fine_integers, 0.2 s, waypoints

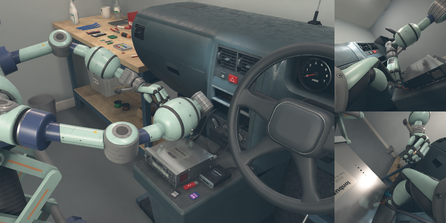R 657 -333 49, 26 1 -97, -3 100 1, 3, tips 15 34 124, 16 58 126, 7 45 63, -10 43 55. L 619 -216 121, 18 -58 -79, -24 76 -61, 0, tips 14 -43 123, 21 -51 126, 4 -49 124, -12 -51 122. Camera 0 -1102 713, 51 71 -49, 80 -60 -2
65670,-33302,4870,-395,28801,134,264,1503,3384,12418,1572,5786,12595,666,4510,6271,-1021,4311,5539,61943,-21608,12094,-4336,28534,-9745,0,1425,-4319,12318,2115,-5114,12582,392,-4928,12449,-1233,-5102,12173

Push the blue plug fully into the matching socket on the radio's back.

65403,-33332,4962,-388,28798,131,0,1572,4424,12093,1706,4819,12284,662,4506,6253,-1020,4314,5532,61932,-21604,12099,-4337,28535,-9743,0,1545,-4841,12134,2039,-4499,12360,407,-4805,12377,-1232,-5052,12171
